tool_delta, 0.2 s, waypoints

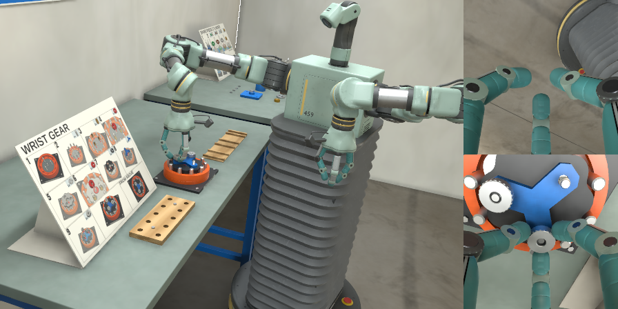R -108 598 1359, 0 100 0, -48 0 -88, 24, tips 0 -20 147, 18 10 147, -18 10 147. L 332 536 1160, 0 100 0, -76 0 66, 21, tips 0 18 146, 16 -9 147, -16 -9 147. Base. Camera 676, 4 39 92, 99 -11 0

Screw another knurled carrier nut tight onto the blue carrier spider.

R499500500500500548483t500505500i499500500m505497500 L500500500500500500499t500500500i500500500m499500500 B500500500
